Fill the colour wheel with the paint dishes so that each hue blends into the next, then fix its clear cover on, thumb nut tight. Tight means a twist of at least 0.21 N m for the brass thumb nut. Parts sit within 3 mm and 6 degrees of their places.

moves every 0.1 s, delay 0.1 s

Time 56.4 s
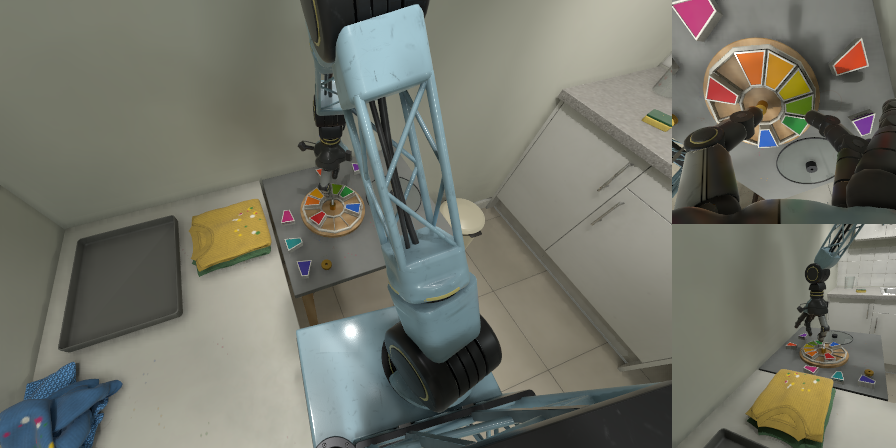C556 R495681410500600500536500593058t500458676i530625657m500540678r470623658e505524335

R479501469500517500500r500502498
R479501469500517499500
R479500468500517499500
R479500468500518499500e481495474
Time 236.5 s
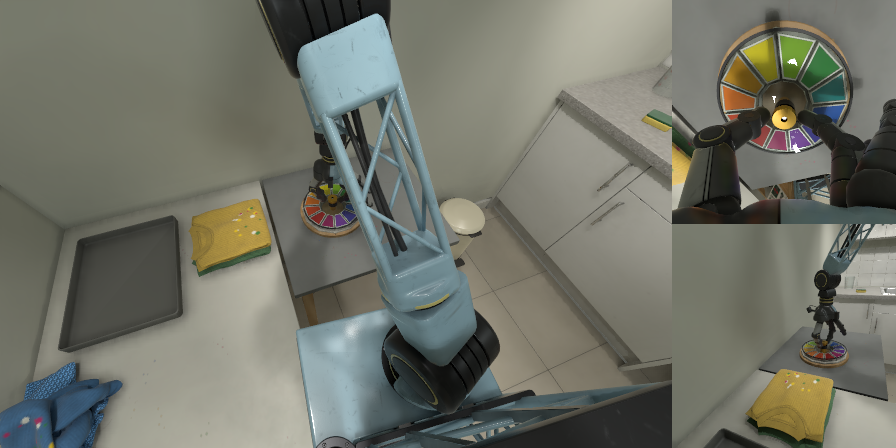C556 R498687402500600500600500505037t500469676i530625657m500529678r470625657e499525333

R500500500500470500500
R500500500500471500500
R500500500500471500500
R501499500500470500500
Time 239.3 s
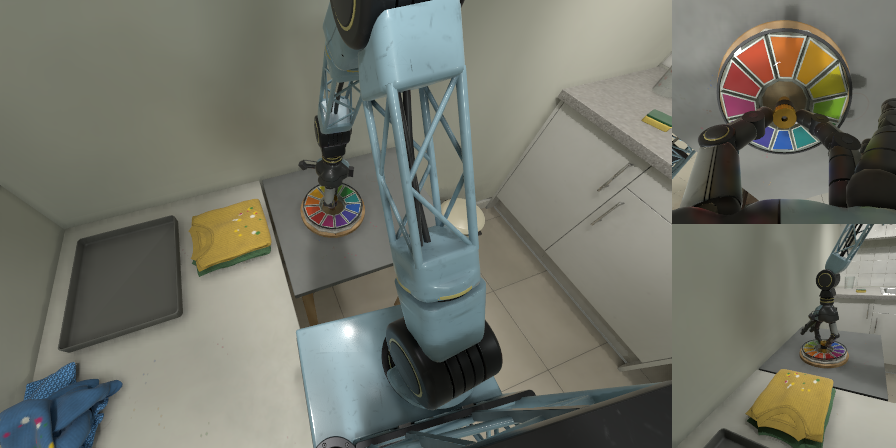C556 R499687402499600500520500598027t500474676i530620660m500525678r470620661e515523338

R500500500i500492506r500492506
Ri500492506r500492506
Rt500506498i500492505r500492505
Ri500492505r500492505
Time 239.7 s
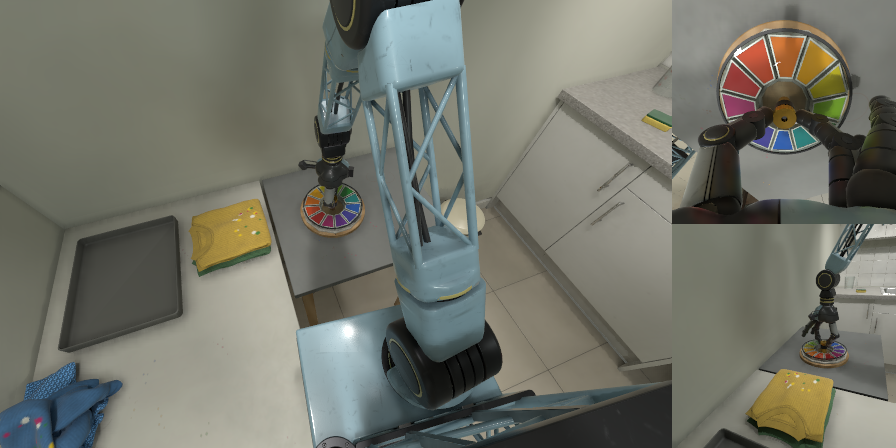C556 R498687402499600500520500598026t500475676i530611667m500524678r470610668e515523338

Ri500492505r500492505
Ri500492505r500492505
Ri500492505r500492505
Ri500492504r500494503
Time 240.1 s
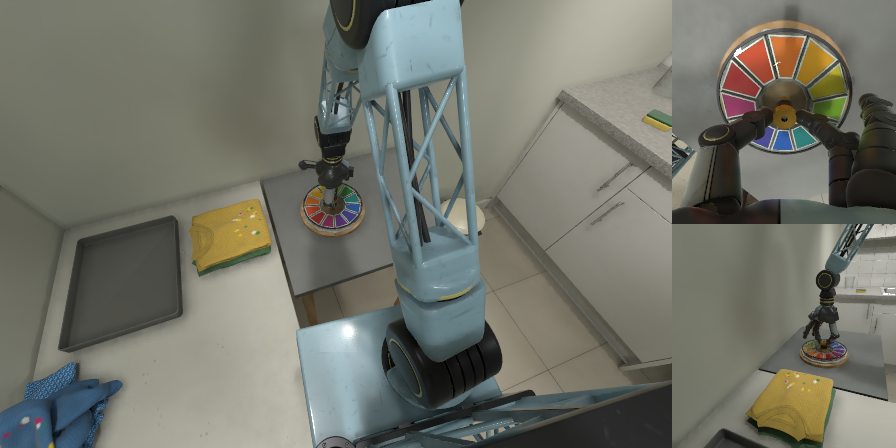C556 R498687402499600500520500598026t500475676i530601673m500524678r470601674e515523338

hold
hold
Ri500498501r500498501
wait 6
R500500500500506500500
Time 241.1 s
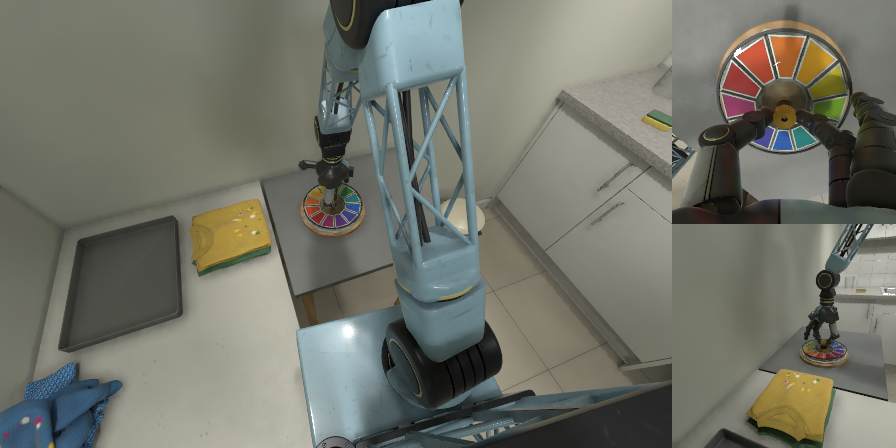C556 R498687402499600500520500598026t500475676i530595676m500524678r470596676e515523338

R500500500500517500500
R500500500500526500500
R500500500499530500500
R500500500499530500500
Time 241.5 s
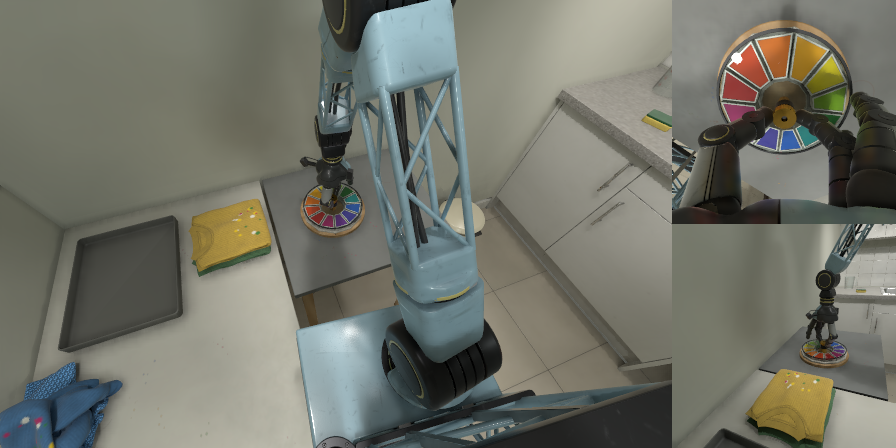C556 R498687402499600500547500588026t500475676i530595676m500524678r470596676e511523336

R500500500500530500500
R500500500500530500500
R500500500500530500500
R500500500500530500500
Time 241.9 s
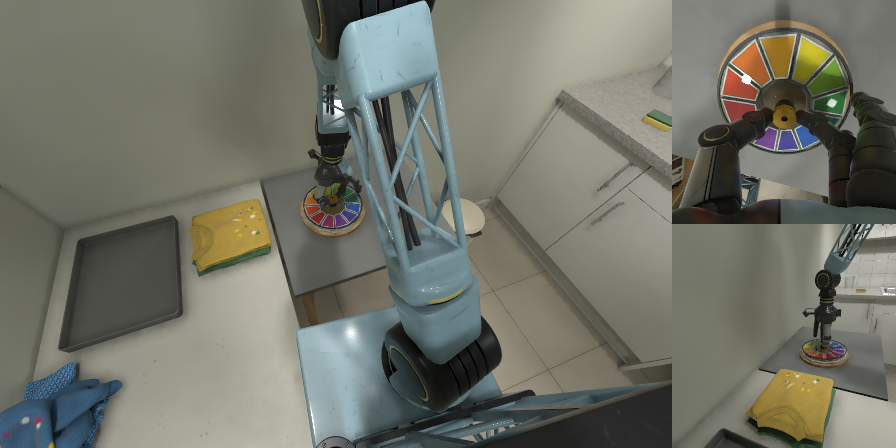C556 R498687402499600500582501558026t500475676i530595676m500524678r470596676e505524335

R500500500500525500500
R500500500500513500500
hold
R500500500500500500500
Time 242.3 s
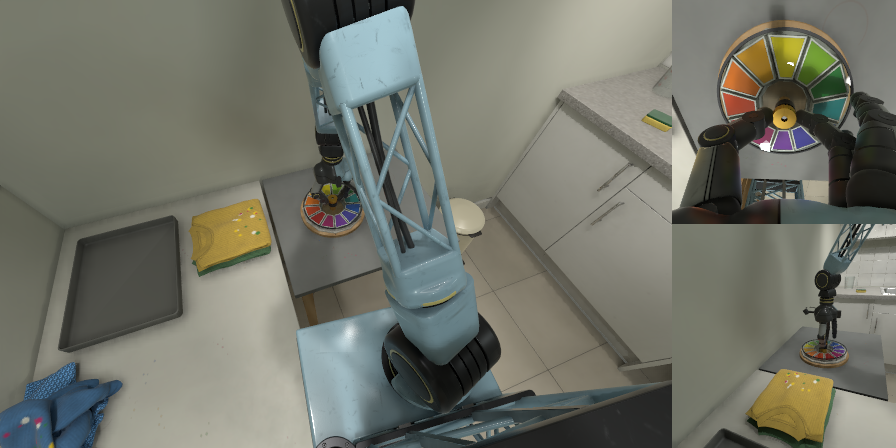C556 R498687402499600500595501532026t500475676i530595676m500524678r470596676e502525334

hold
Rt500504499m500494499
Rt500501500m500499500
Rt500499500m500501500
hold
Rt500499500m500501500
Rt500499500
Rt500496500m500503500
hold
Ri500505497r500505497
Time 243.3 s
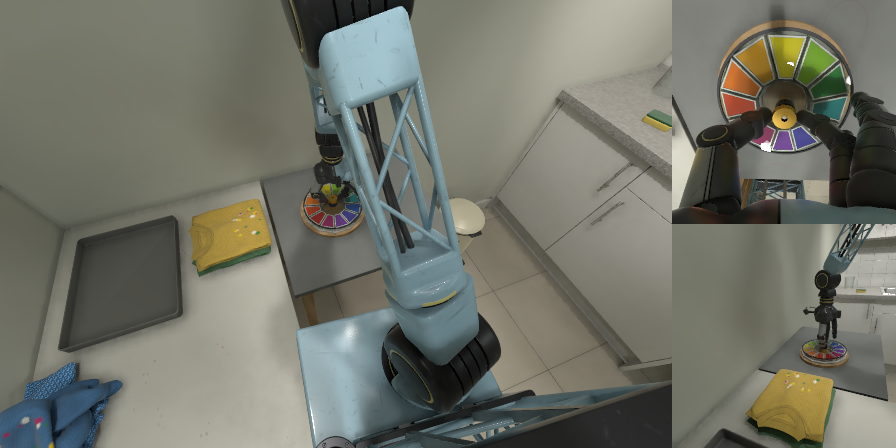C556 R498688402499600500595501532034t500471676i530595676m500528678r470596676e502525334

Ri500517491r500516491
Ri500520489r500522486
Ri500519488r500518488
Ri500512491r500514490
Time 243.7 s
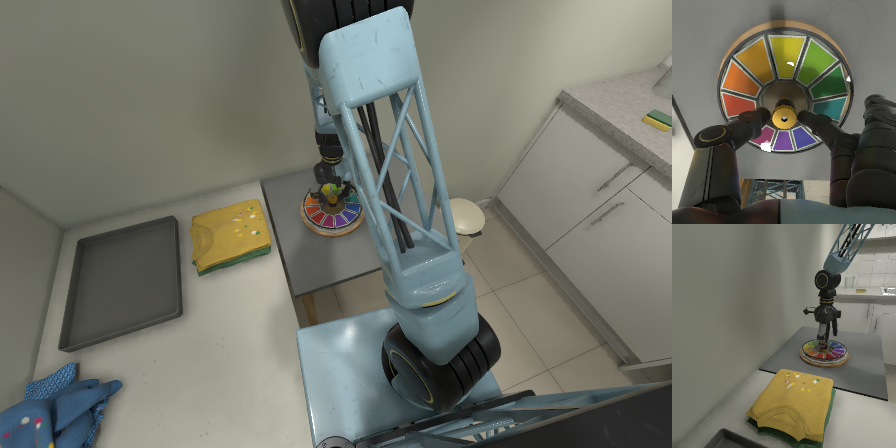C556 R498688402499600500595501532036t500469676i530615665m500529678r470615665e502525334

Rr500509493
Ri500505496
Ri500504496
Rr500501499
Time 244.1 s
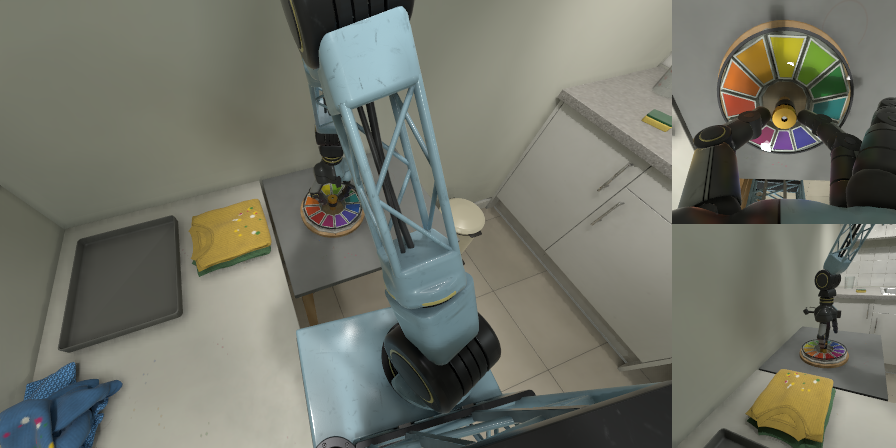C556 R498688402499600500595501532036t500469676i530622659m500529678r470624658e502525334

Rr500501499
Ri500502498
Ri500501499
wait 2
R500499500t500498500m500501500
R501498501500499500500
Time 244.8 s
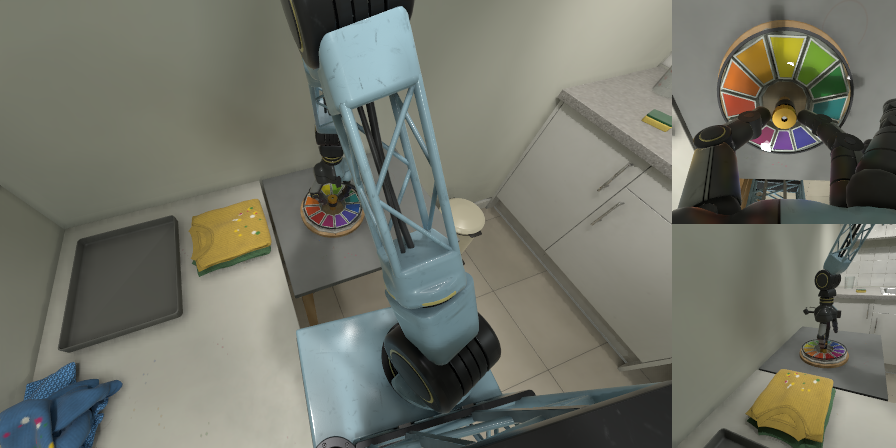C556 R498687402499600500595501532037t500469676i530624657m500529678r470624657e502525334

R501499501500495500500
R500500500500489500500
R500500500500481500500
R500500500500472500500
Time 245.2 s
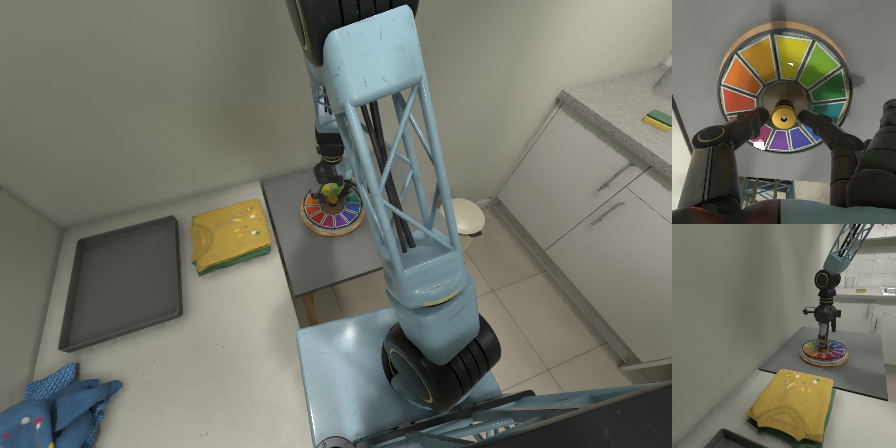C556 R498687402499600500588501548039t500467676i530624657m500530678r470624657e505524334

R500500500500463500500
R500500499500456500500
R500499499500453500500
R501500500500452500500
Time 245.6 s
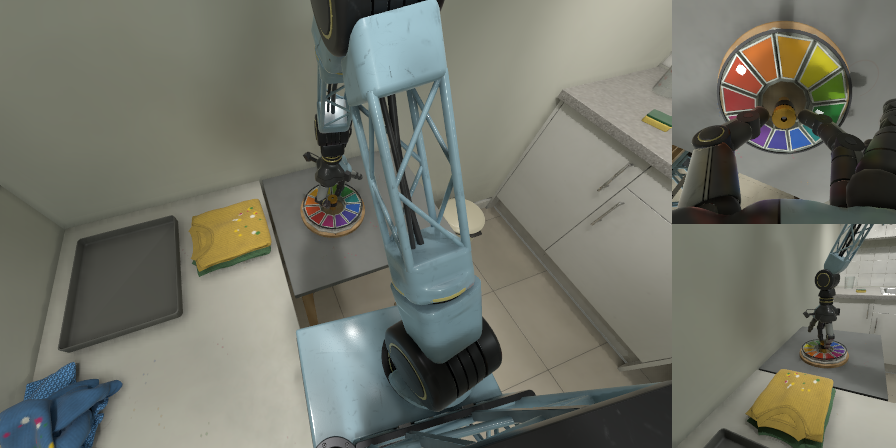C556 R498687402500600500542500591039t500467676i530624657m500530678r470625657e512523337

R500500500500452500500
R500500500500452500500
R500499500500452500500
R501499500500453501500
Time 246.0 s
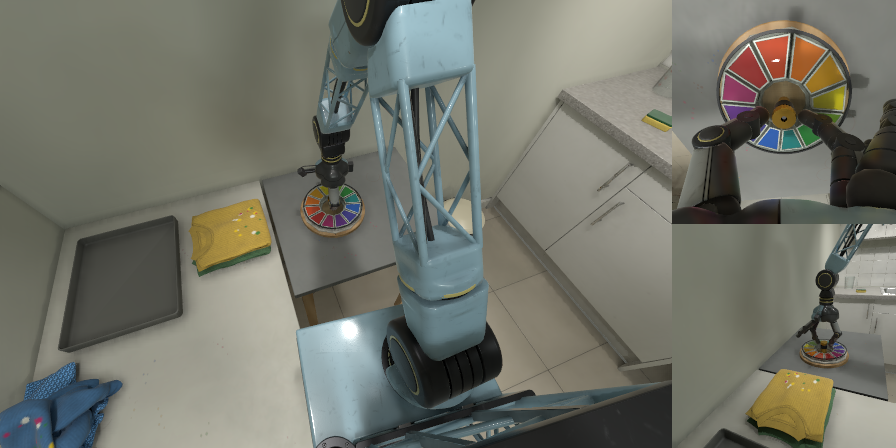C556 R498687402500600500469500595039t500467676i530624657m500530678r470625657e521523340

R501500500500453501500
R501500500500452500500
R500500500500452500500
R500500500500452500500
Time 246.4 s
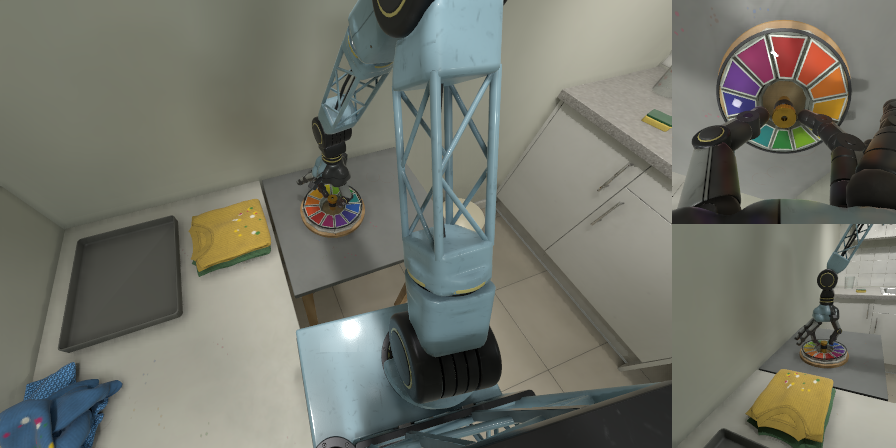C556 R499687402500600500413500550039t500467676i530624657m500530678r470625657e530523343

R500500500500452500500
R500500500500453500500
R500500500500453500500
R500500500500452500500
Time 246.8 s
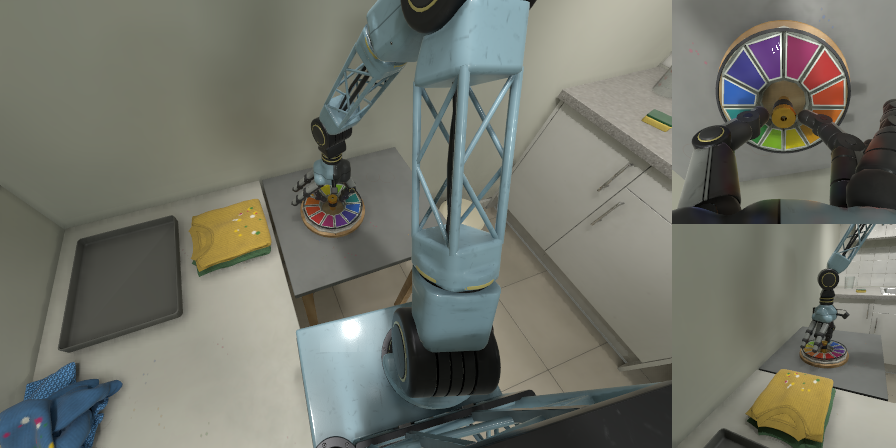C556 R498687402500600500402500479039t500467676i530624657m500530678r470625657e539525346

R500500500500453500500
R500501500500456500500
R500501500500462500500
R500500500500470500500
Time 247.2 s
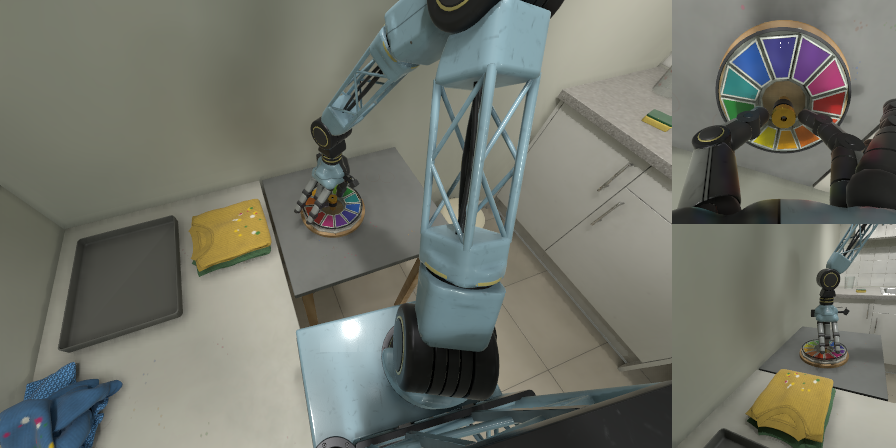C556 R498687402500600501437501422039t500467676i530624657m500530678r470625657e548527349

R500499500500480500500
R500500500500488500500
R500500501500494500500
hold
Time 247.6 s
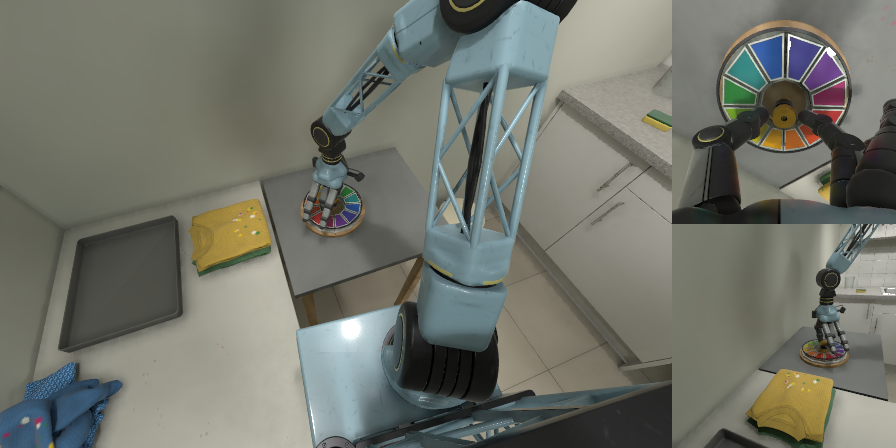C556 R498687403500600501456501410039t500467676i530624657m500530678r470625657e551529350

R500500500
hold
Rt500503500m500498500
Rt500506500m500494500
hold
Rt500506500m500494500
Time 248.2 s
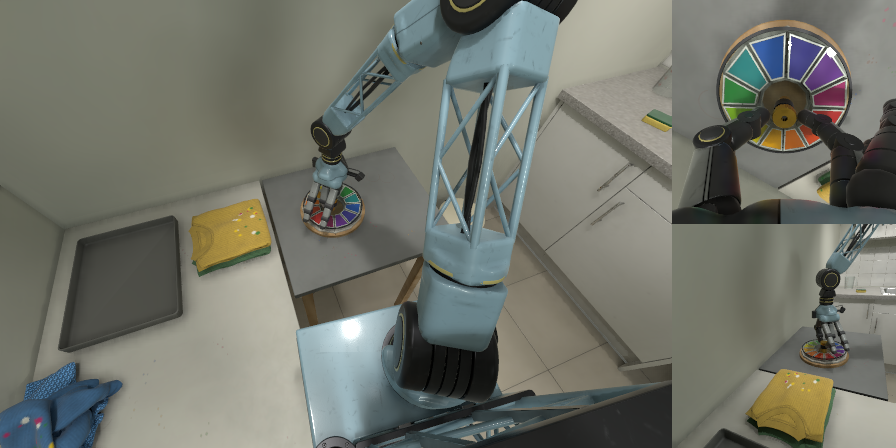C556 R498687403500600501456501410033t500471676i530624657m500527678r470625657e551529350

Rt500506500m500499500
Rt500506500
Rt500503499i500499501m500494498r500499501
Rt500505498i500495504m500489497r500495504
Rt500507497i500493506m500485495r500493506
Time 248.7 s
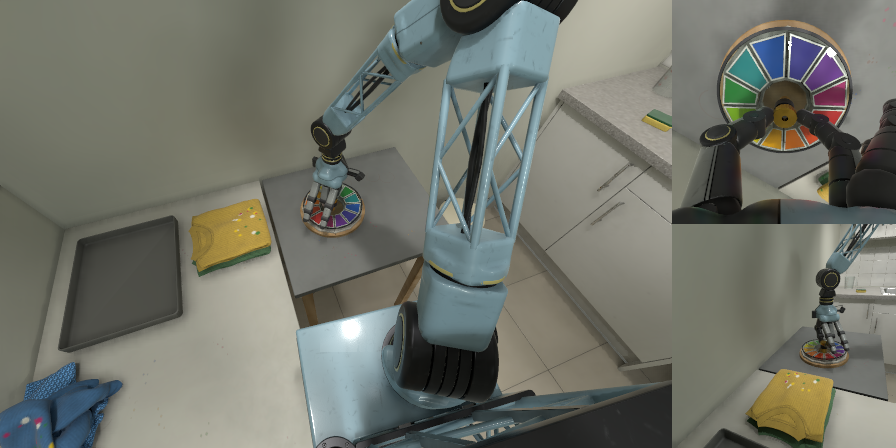C556 R498687403500600501455501410027t500475676i530623658m500525678r470623658e551529350

Ri500492506r500492506
Rt500508497i500492506m500486496r500492506
Ri500492506r500492506
Ri500492505r500492505
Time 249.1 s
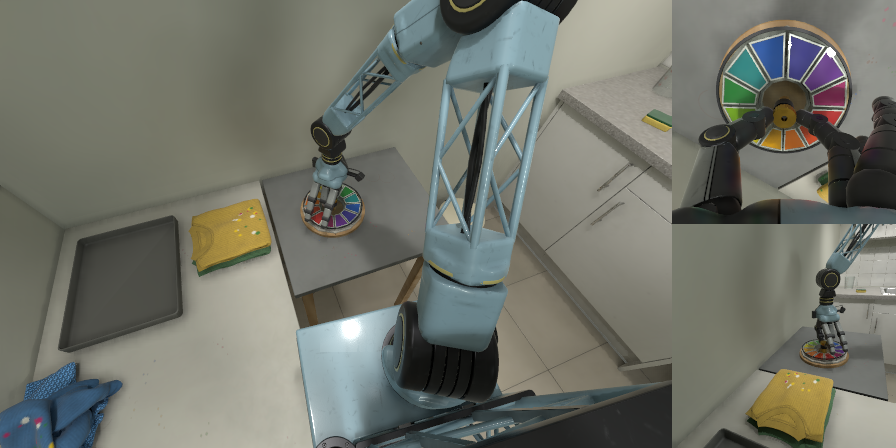C556 R498687403500600501455501410026t500475676i530613665m500524678r470613666e551529350

Ri500492505r500492505
Ri500492505r500492505
Ri500492505r500492505
Ri500492504r500492505
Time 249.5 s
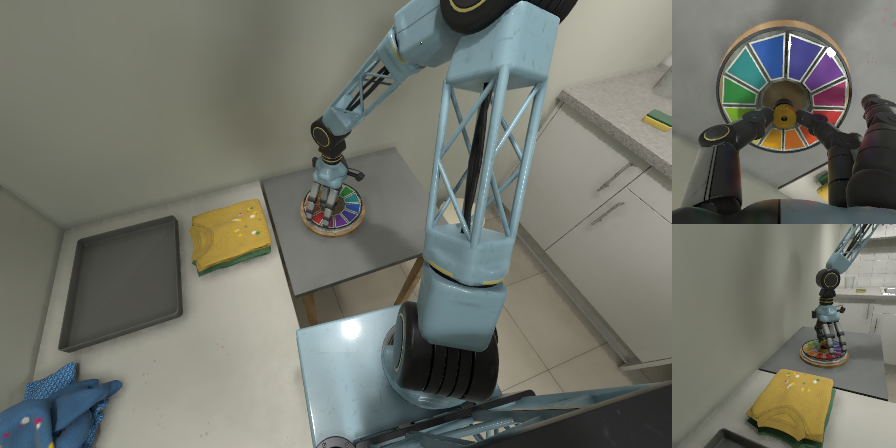C556 R498687403500600501455501410026t500475676i530604672m500524678r470604672e551529351

Ri500491504r500493503
hold
R500500500500501500500
R500500500500505500500i500498501r500498501
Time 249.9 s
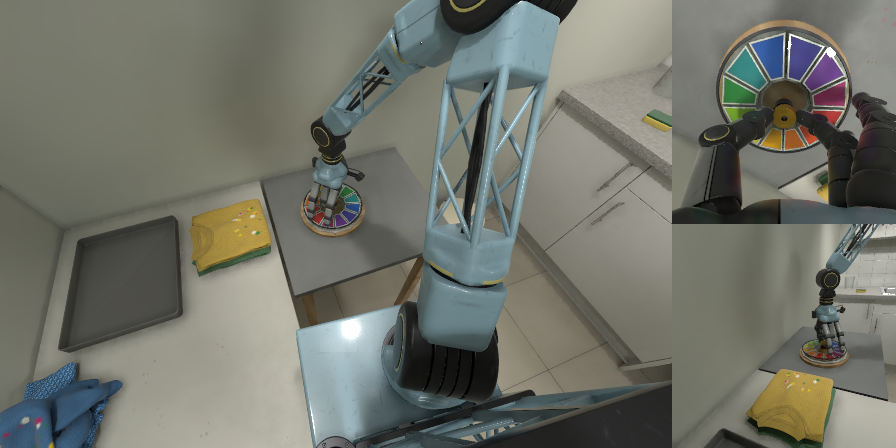C556 R498687403500600501455501411026t500475676i530595675m500524678r470597675e551529351

R500500500500511500500
R500500500500519500500
R500500500500526500500
R500499500500529500500
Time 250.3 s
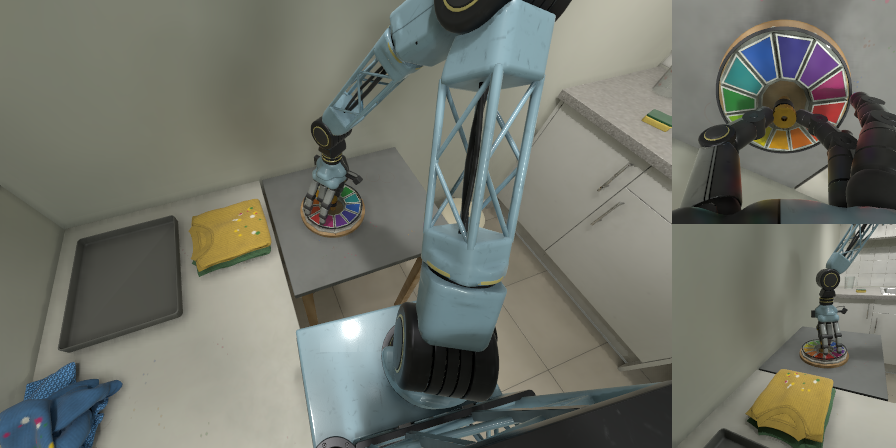C556 R498687403500600500433500426026t500475676i530594676m500524678r470595676e547527349

R500499500500530500500
R500500500500531500500
R500500500500531500500
R500500500500530500500
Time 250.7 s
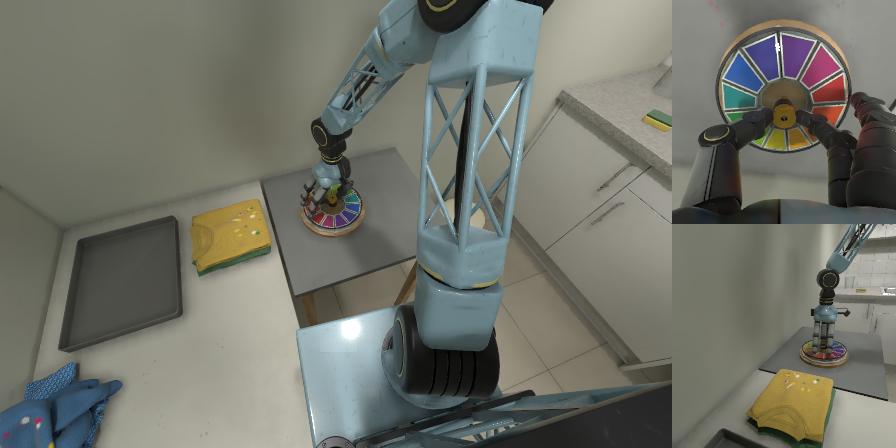C556 R498687403500600500406500465026t500475676i530594676m500524678r470595676e541526347

R500500500500530500500
R500499500500530500500
R500499500500530500500
R500500500500530500500
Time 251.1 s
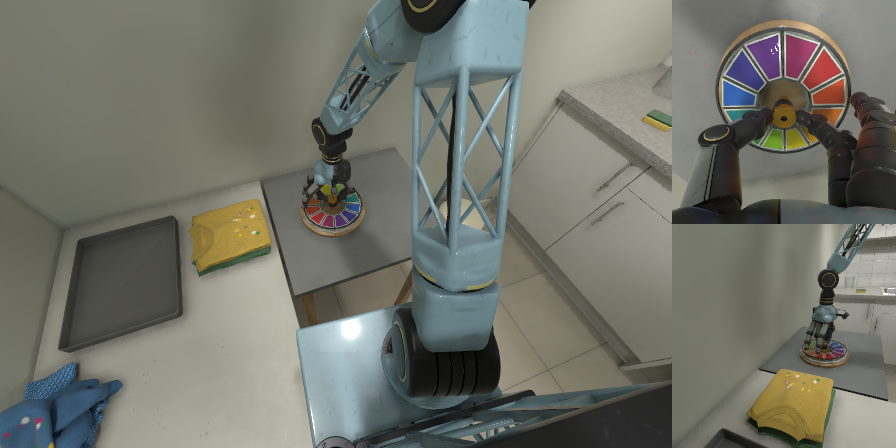C556 R498687403500600500401500511026t500474676i530594676m500523678r470595676e536524345

R500499500500530500500
R499499500500530500500
R499500500500529500500
R500500500500529500500
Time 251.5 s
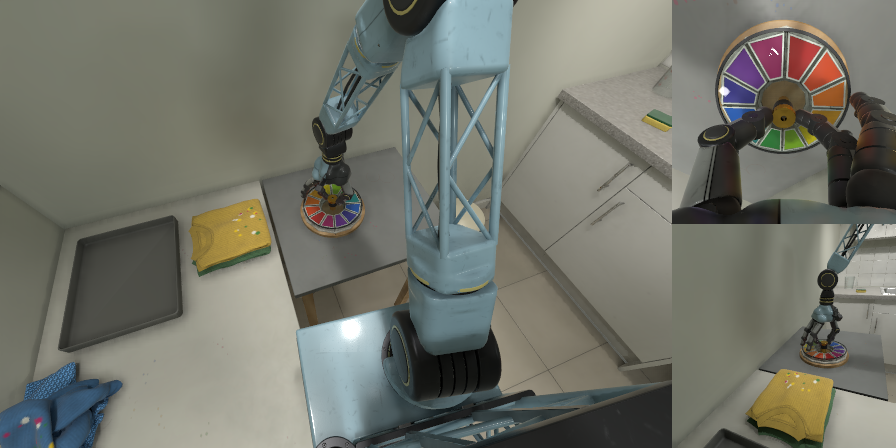C556 R498687403500600500416500554026t500474676i530594676m500523678r470595676e530523343

R500499500500530500500
R500499500500530500500
R500499500500530500500
R500499500500530500500
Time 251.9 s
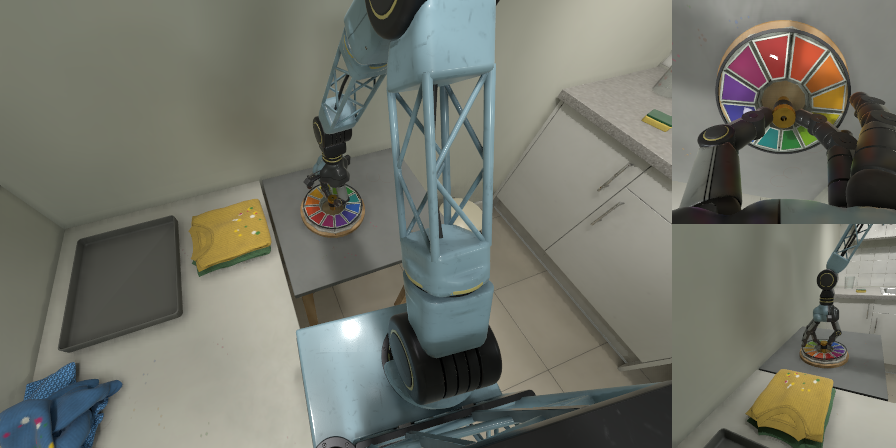C556 R498687402499600500449500586026t500474676i530594676m500523678r470595676e524523341

R500500500499530500500
R500499500499530500500
R500499500500530499500
R500499500500530499500
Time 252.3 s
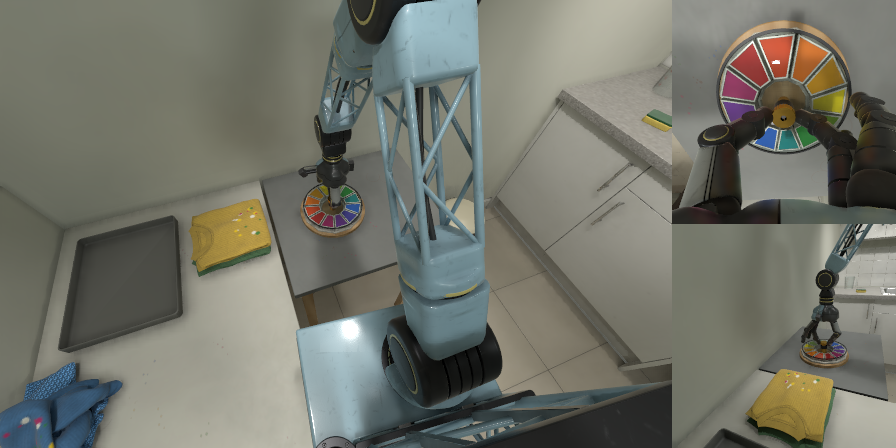C556 R498687402500600500493500600026t500474676i530594676m500523678r470595676e518523339

R500499500500530500500
R500499500500530500500
R500499500500530500500
R500500500500530500500
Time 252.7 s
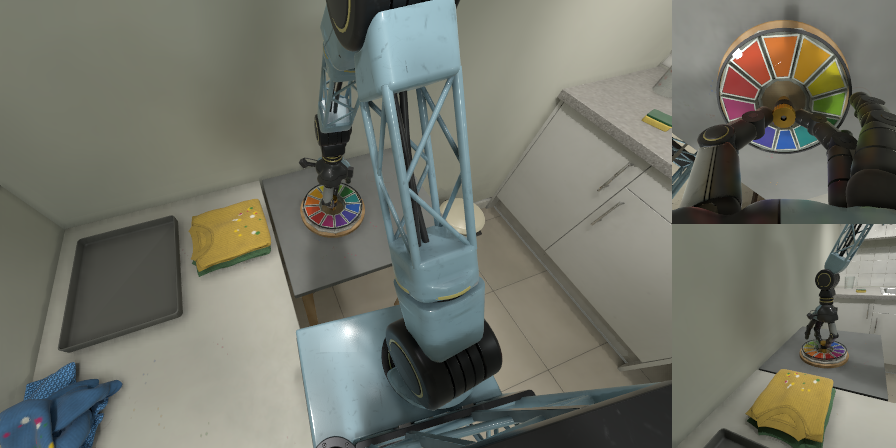C556 R499687402499600500539501592026t500474676i530594676m500523678r470595676e513523337

R500499500500530500500
R500499500500530500500
R500500500500530500500
R500499500500530500500
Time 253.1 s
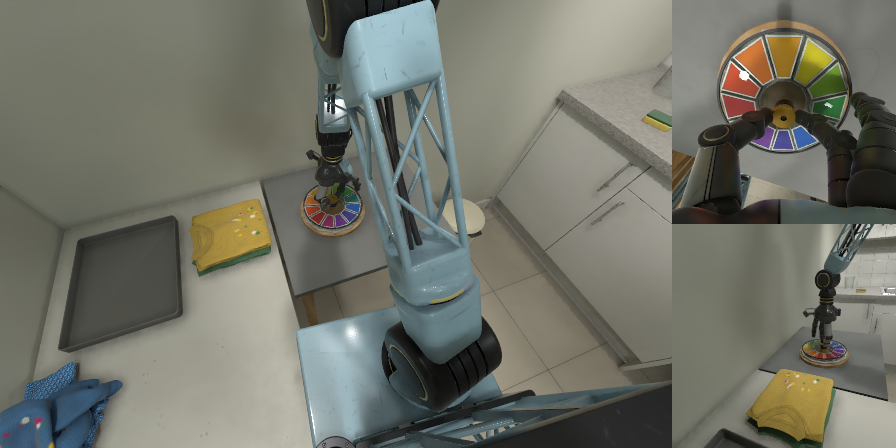C556 R498687402499600500576501565026t500474676i530594676m500523678r470595676e507524335

R500499501500530500500
R500499500500530500500
R500499500500530500500
R500499500500530500500
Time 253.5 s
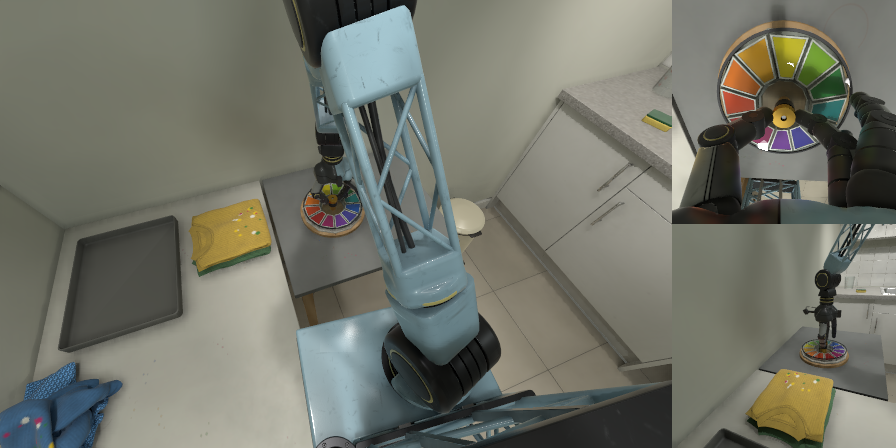C556 R498687402499600500597501524026t500474676i530594676m500523679r470595676e501525333

R500499500500530500500
R500499500500530500500
R500499500499530500500
R500500500499529500500
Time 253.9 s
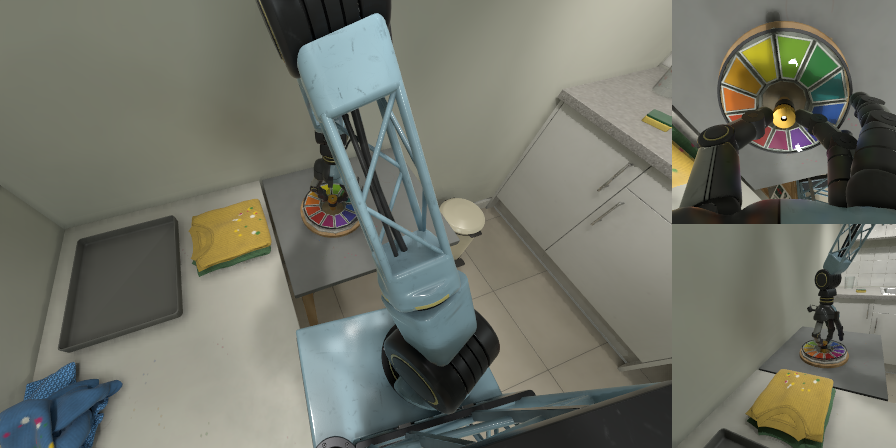C556 R498687402499600500598501479026t500474676i530594676m500524679r470595676e495526331

R500500499500527499500
R499500498500518499500
R499500498500508500500
R500500499500503500500
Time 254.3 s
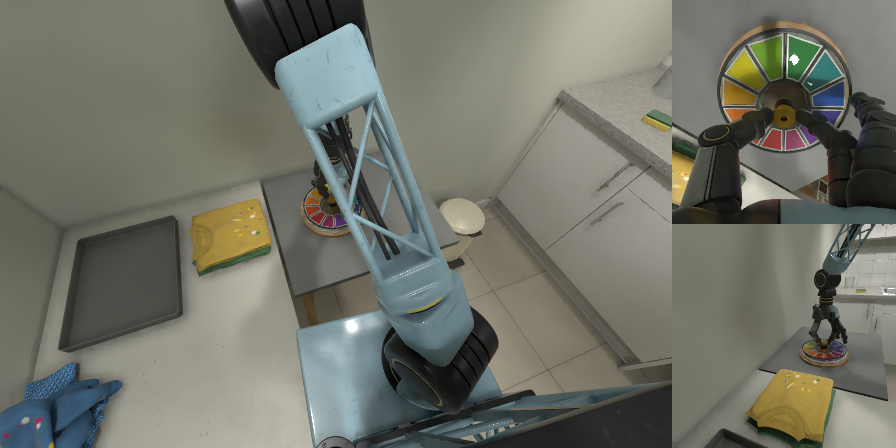C556 R498687402500600500588501452026t500475676i530594676m500524679r470595676e491528330

R500500499500503500500
R500500499500503500500
R500500499500503500500
hold
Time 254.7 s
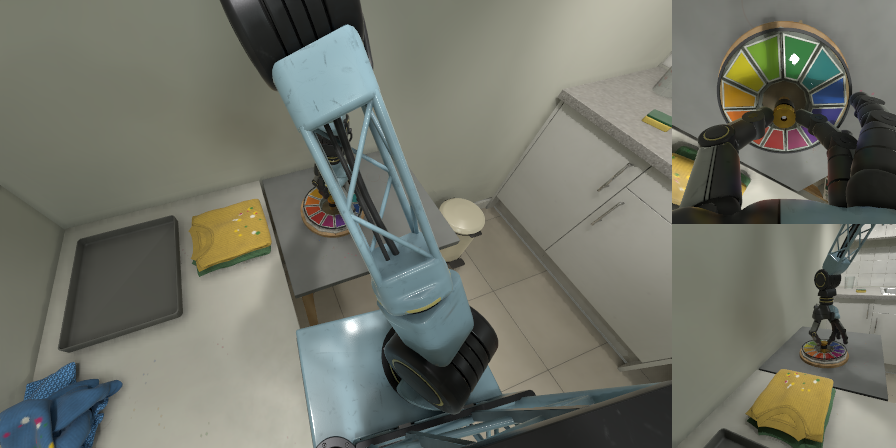C556 R498687402500600500586500448026t500474676i530594676m500524679r470595676e490528329

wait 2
Rt500504499m500493498
Rt500501500m500500501
Rt500499500m500501500
hold
Rt500499499m500501499
Rt500499500i500502499m500501500r500502499
Rt500495500i500504498m500505500r500504498
Rt500493500i500517491m500505500r500515492
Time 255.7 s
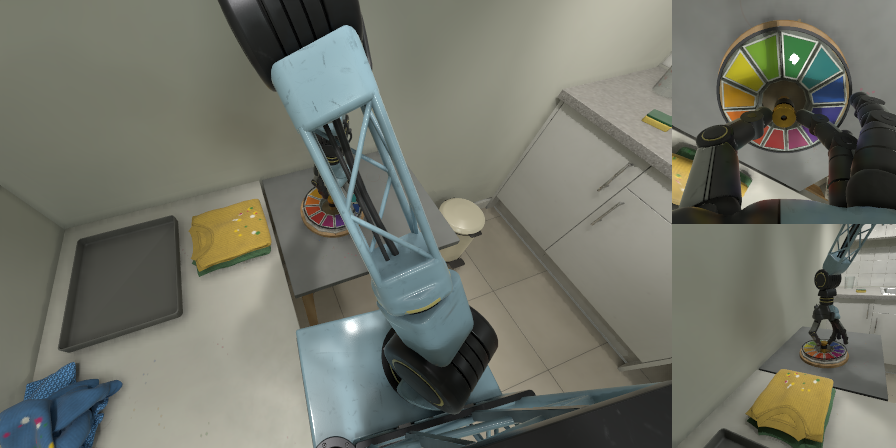C556 R498687402500600500585500448030t500472676i530595676m500526679r470596676e490528329

Rt500495500i500520489m500504499r500520489
Rt500498500i500516490r500519488
Ri500513491r500513490
Ri500510492r500505495
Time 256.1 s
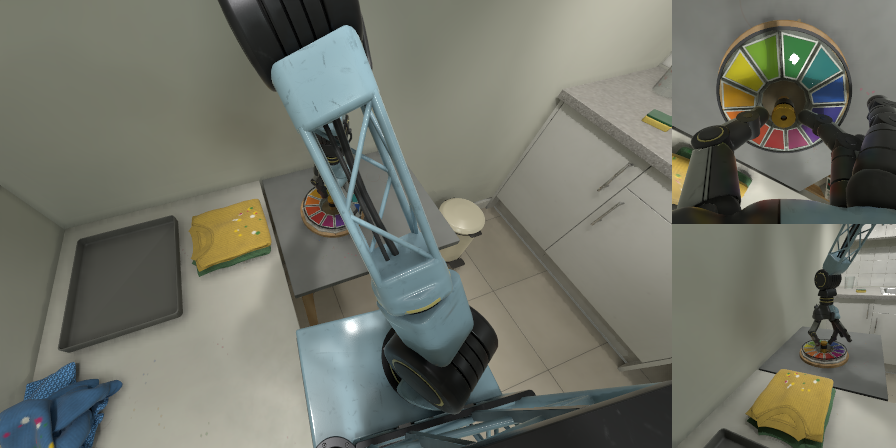C556 R498687402500600500585500448040t500467676i530615665m500530678r470617664e490528329

Ri500508494r500507493
hold
Ri500502498r500508493
hold
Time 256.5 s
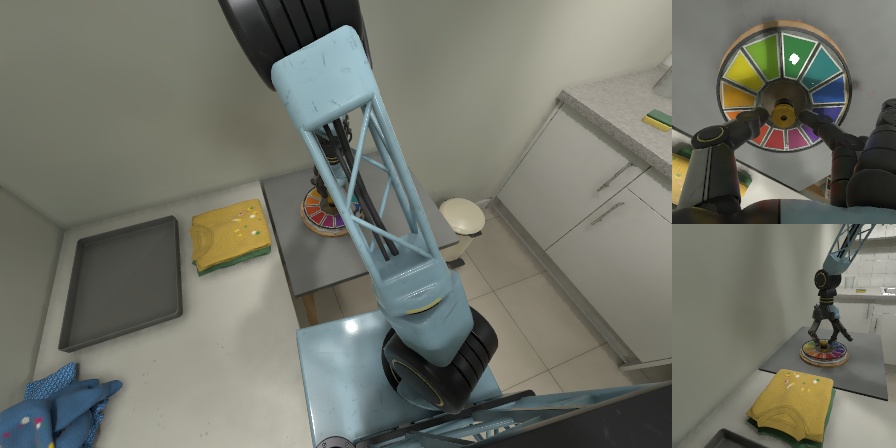C556 R498687402500600500585500448040t500467676i530625657m500530678r470618663e490528329

hold
R500501500r500503497
R500501500500497500500i500503497r500505496
R500501501500492500500
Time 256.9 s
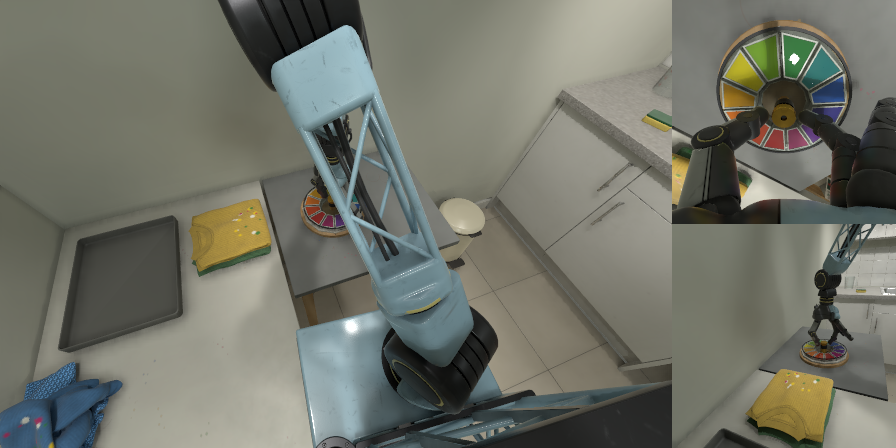C556 R498687402500600500586500449040t500467676i530620661m500530678r470620661e490528330

R500500500500485500500i500503497
R501499500500476500500
R501499500500466500500i500503497
R501499500500457500500i500503497
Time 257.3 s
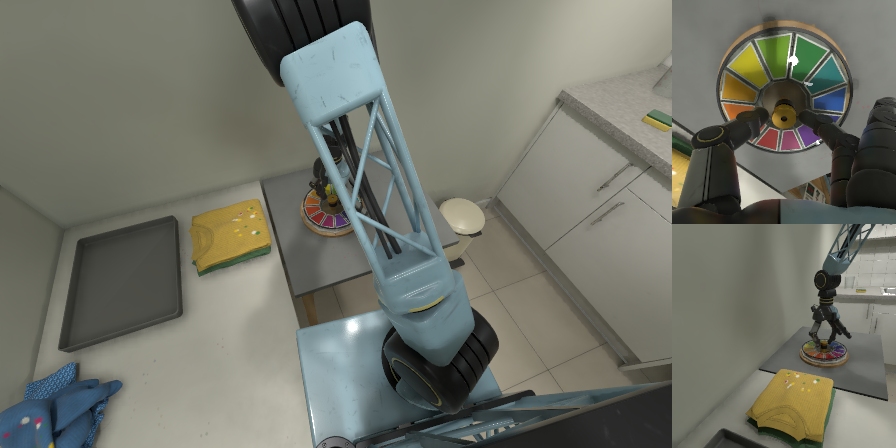C556 R498687402500600500597500476040t500467676i530619662m500530678r470623659e495527331

R500500500500453500500i500503497
R500500500500451500500i500503497
R500500500500450501500i500503497
R500499500500450501500i500504496
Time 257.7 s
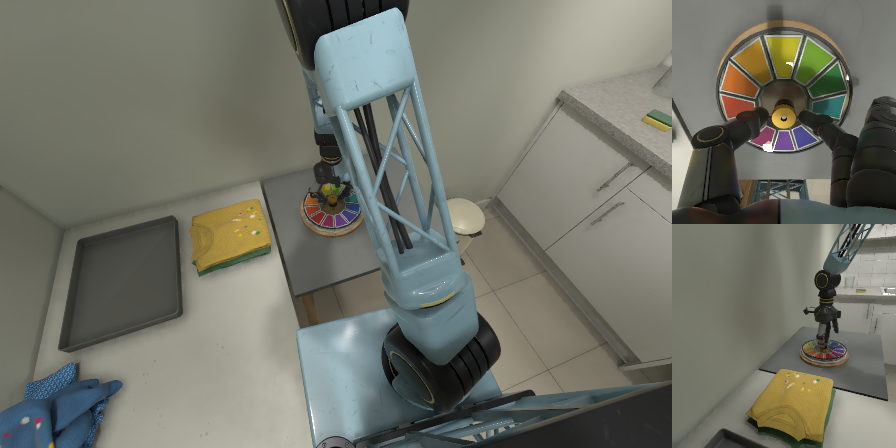C556 R498687402500600500588500547040t500467676i530616664m500530678r470623658e505524335

R500500500500451500500
R500500500500451500500i500506495
R500500500500450500500
R501500500500450500500
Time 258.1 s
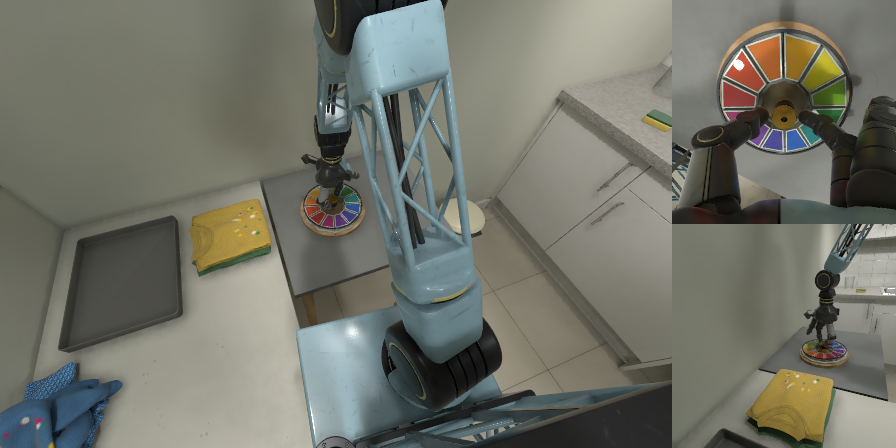C556 R499687402500600500531500595040t500467676i530616664m500530678r470623658e515523338

R500500500500451500500i500505496
R500500500500451500500i500505496
R501499500500450500500i500505496
R501499500499450500500i500504496
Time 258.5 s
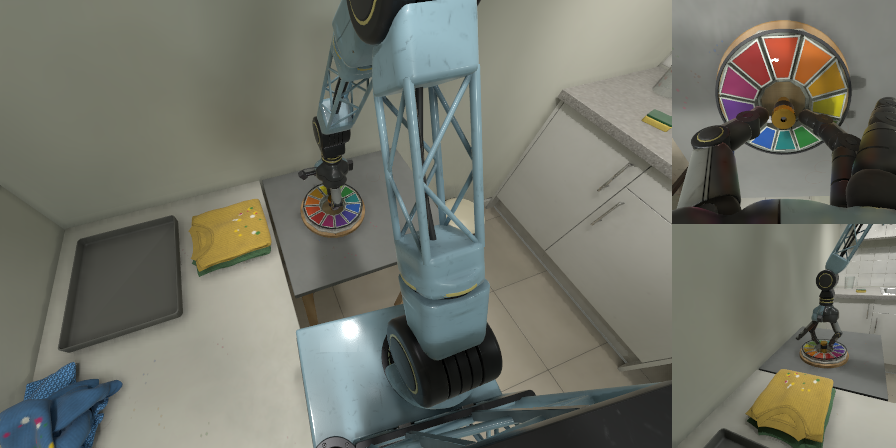C556 R498687402500600500457500590040t500467676i530621660m500530678r470623658e524523341

R500500500499451500500i500503497
R500501500500451500500
R500500500500450501500
R500500500500450501500
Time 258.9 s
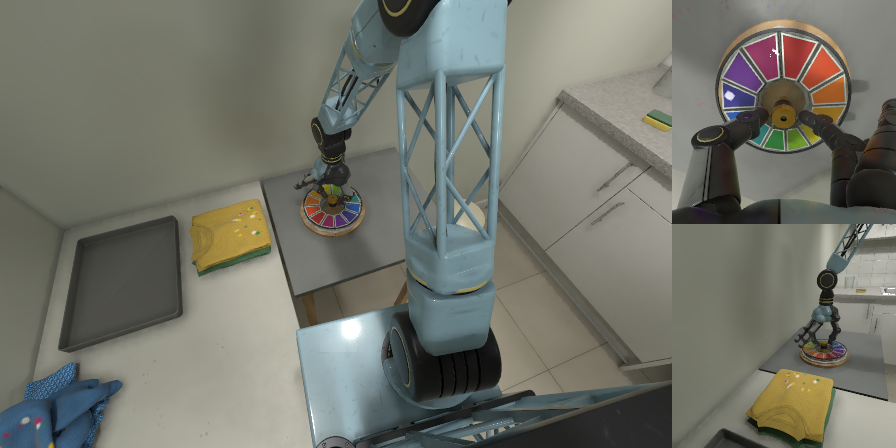C556 R498687402500600500406500535040t500467676i530624657m500530678r470623658e534524344

R500500500500451500500
R500500500500453500500
R500500500500458500500
R501500500500465500500
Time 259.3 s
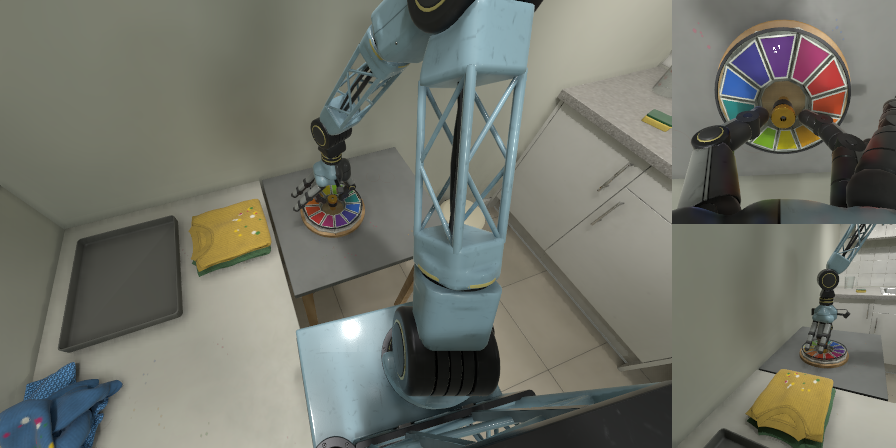C556 R498687403500600500407500462040t500467676i530625657m500530678r470623658e543526348

R500500500500474500500
R500500500500483500500
R500500500500490500500
hold
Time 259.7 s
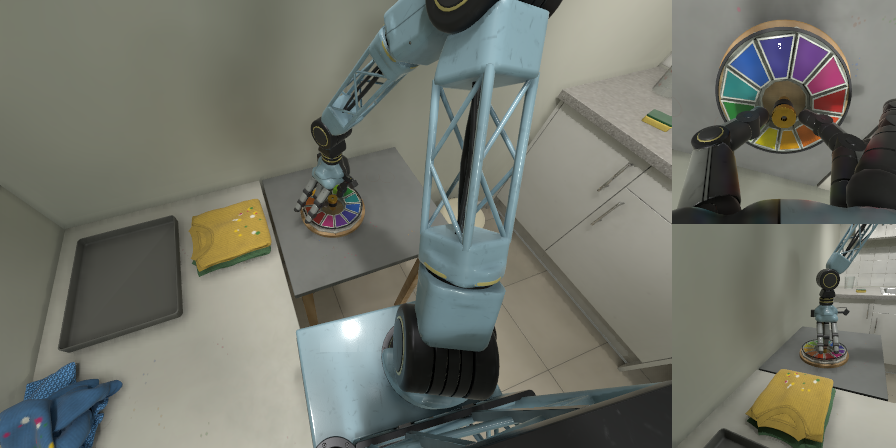C556 R498687403500600500427500432040t500467676i530625657m500530678r470623658e546527349

hold
Rt500502500m500499500
Rt500505500m500495500
Rt500505500
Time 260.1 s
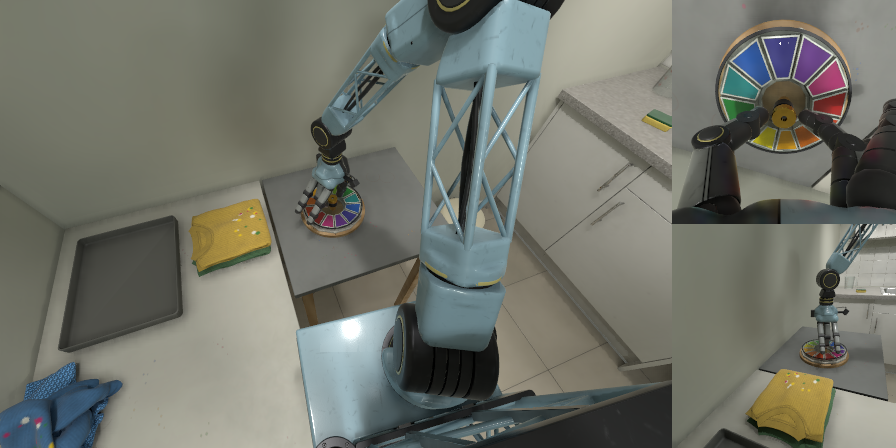C556 R498687403500600500428500431037t500469676i530625657m500529678r470623658e547527349

Rt500505500m500495500
Rt500505500m500495500
Rt500505500m500495500
Rt500501500m500499500
Rt500504499i500498502m500494498r500500499
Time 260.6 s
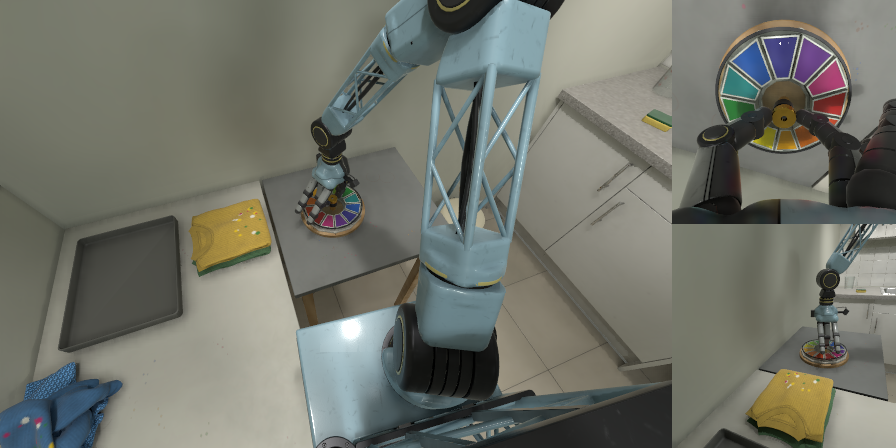C556 R498687403500600500428500431028t500473676i530625657m500525678r470623658e547527349

Rt500508497i500493506m500488496r500496503
Rt500510496m500485494r500492506
Ri500492506m500486495r500493506
Rt500510497i500492506m500485495r500495503
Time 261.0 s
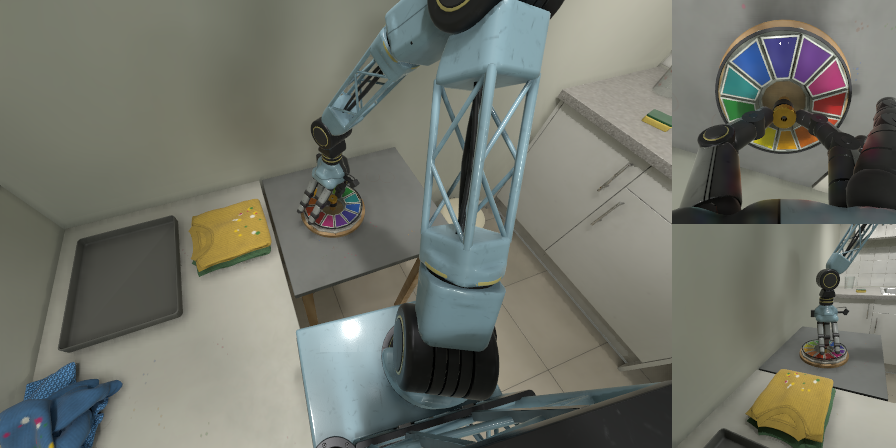C556 R498687402500600500428500431026t500474676i530618663m500524678r470612668e546527349

Ri500492506r500498502
Ri500492505r500497502
Ri500492505r500493504
Ri500492505r500494503
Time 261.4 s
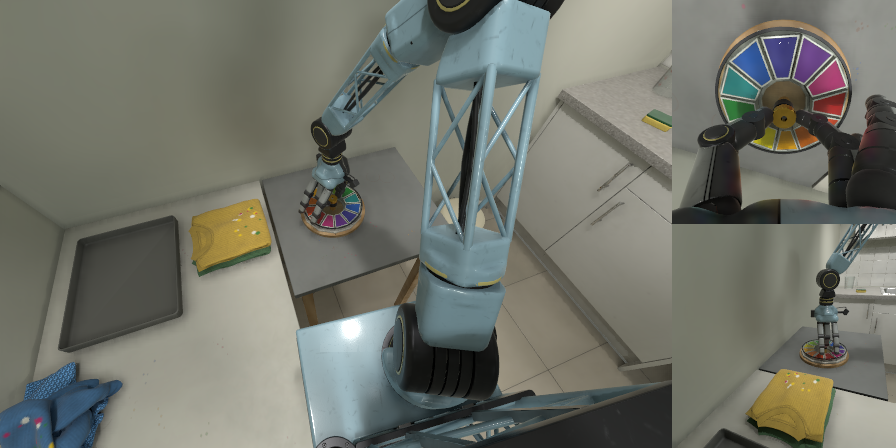C556 R498687403500600500428500431026t500475676i530608670m500523678r470608670e547527349

Ri500492505r500496502
R500499500500501500500i500492504r500495502
R500499500500505500500r500494503
R500500500500510500500
